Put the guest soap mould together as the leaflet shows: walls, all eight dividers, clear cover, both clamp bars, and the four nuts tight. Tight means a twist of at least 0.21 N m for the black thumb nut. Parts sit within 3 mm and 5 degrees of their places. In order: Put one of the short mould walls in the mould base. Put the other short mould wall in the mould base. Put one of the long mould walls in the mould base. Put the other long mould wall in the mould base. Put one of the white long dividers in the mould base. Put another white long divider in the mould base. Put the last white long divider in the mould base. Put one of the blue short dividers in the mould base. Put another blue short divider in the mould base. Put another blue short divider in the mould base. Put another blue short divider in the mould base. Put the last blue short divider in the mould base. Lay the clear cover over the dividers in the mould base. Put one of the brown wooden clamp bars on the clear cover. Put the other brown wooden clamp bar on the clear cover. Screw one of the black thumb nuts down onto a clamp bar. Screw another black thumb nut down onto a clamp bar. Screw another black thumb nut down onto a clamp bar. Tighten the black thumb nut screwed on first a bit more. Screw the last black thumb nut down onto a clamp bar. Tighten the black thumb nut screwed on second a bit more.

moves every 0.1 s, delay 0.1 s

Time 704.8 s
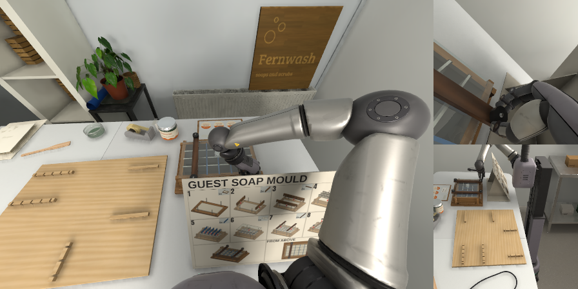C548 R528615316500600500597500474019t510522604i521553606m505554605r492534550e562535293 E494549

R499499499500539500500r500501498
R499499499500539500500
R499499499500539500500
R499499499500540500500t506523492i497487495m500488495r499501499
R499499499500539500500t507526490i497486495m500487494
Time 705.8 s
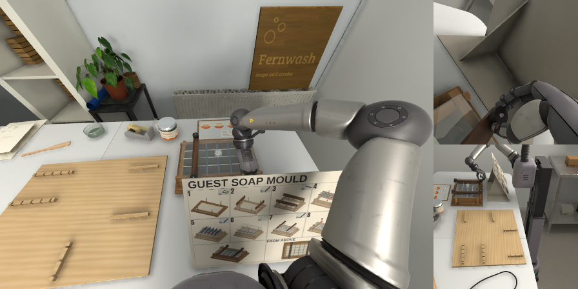C548 R528615315500600499515500401018t507523604i521552606m507555605r491536547e569539293 E494549

R499499500500519500500t515530487i495484493m497484492
R499499500500515500500
R498499500500513500500
R498499500501513500500t517530487
R498499500501511500500
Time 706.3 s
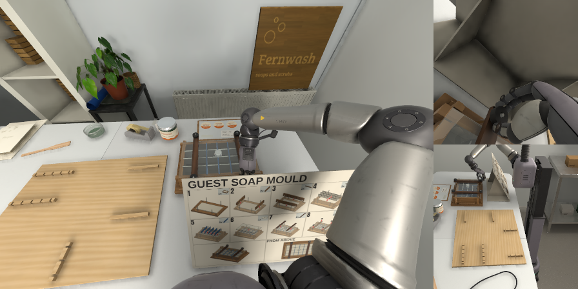C548 R528615315500600499484499401017t506523604i521552606m505554605r491536547e573540291 E494549

hold
R499499500500504500500t518530486i496483493m500485493
hold
hold
R499499499500500500500
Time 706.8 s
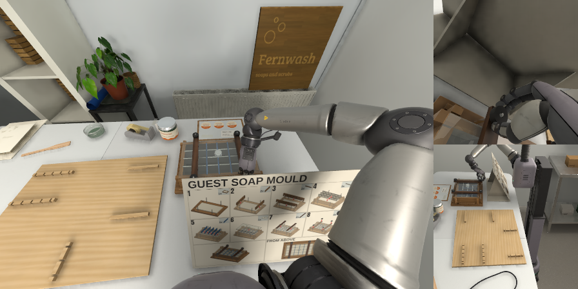C548 R528615315500600500475499403018t509523604i520553606m505554605r491536547e575540290 E494549

hold
hold
Rt517531485i497481492
hold
Rt512521493i498488496m499490496
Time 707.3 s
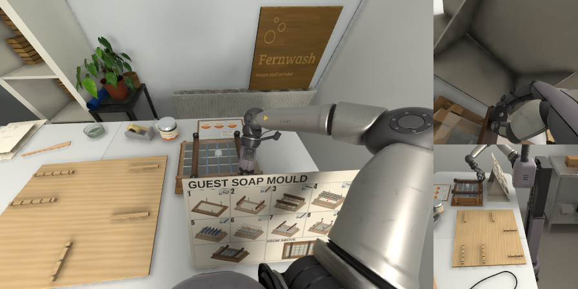C548 R528615315500600499476499403018t510523604i520553606m505554605r491536547e575540290 E494549

Rt503505499i499497499m500498499
Rt499499500i500501500m500501500
Rt500498500i500502500m500503500
R500496500t501497500i500503500m500503500
R500486500t502496500i500506500m500505500r500500501
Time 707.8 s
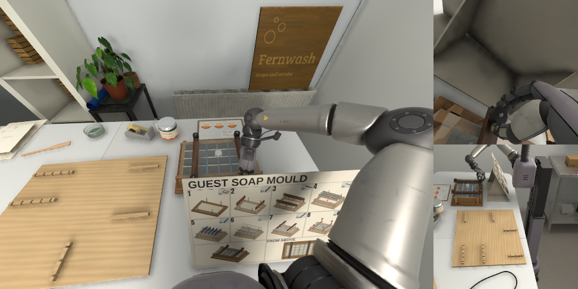C548 R528614315500600499475499403022t508521604i520555606m505556605r491536547e575540290 E494549

R499474500t503488500i500513499m500512500r500499504
R498462503t503491500i500511499m500510500r500497505
R498456508t502494500r500498506
R498451514i500502500m500502500r500499505
R498451517t501500500
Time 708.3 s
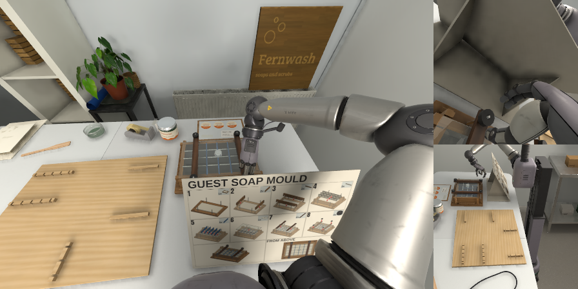C548 R528604317499600500475500403044t512511604i520568605m505568605r491534552e575536287 E494549

R497457516
R497468512
R498481507r500500501
hold
hold
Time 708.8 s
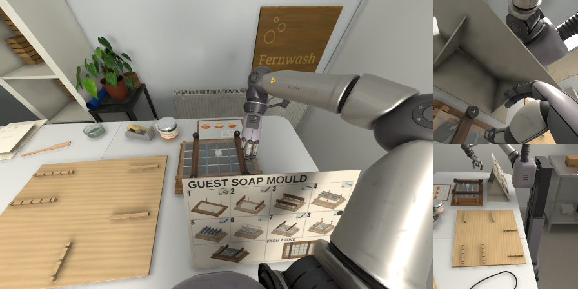C548 R527587323499600500475499403045t512511604i520568605m505568605r491534555e571532287 E494549

hold
hold
hold
R498500499
hold
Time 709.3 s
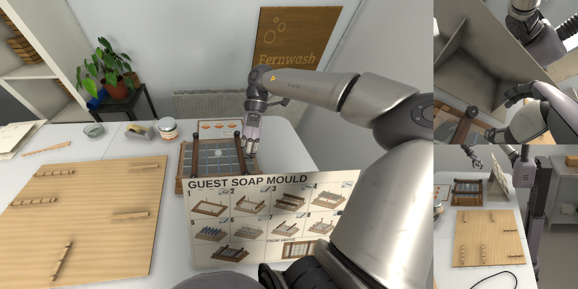C548 R527587323499600500475499403045t512511604i520568605m505568605r491534556e571532287 E494549

hold
R498499499
hold
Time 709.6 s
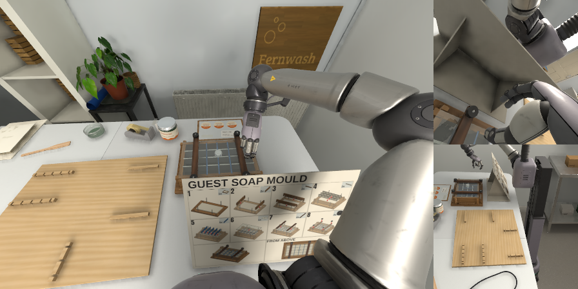C548 R527587323499600500475499403045t512511604i520568605m505568605r491534556e570532287 E494549

hold
hold
hold
hold
hold
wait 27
done
